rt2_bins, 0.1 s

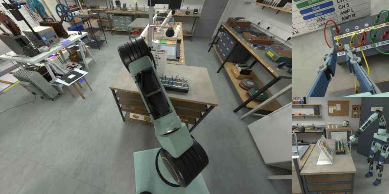R 746 -9 999, 63 -26 -73, -37 -93 1, 21. Base. Camera -3 122 1594, 64 -10 -76, -16 -99 0

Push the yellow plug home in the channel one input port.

0 131 127 123 129 131 128 214 128 128 128
